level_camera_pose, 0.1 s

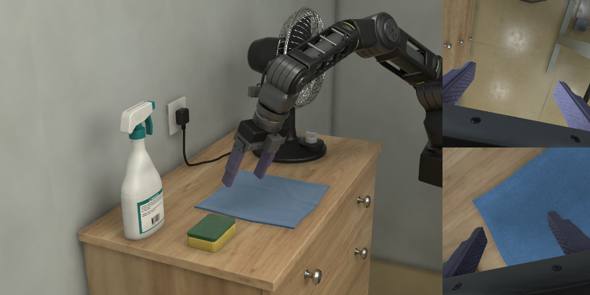R 35 508 1205, -33 91 23, 75 11 65, 86. L 523 443 1017, 0 100 0, 88 0 -47, 110. Camera 584, -1 34 94, 100 3 0
R509627551467591523575511565086 L631611504500600500588500453110

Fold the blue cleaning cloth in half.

R500630553460589523564509576083
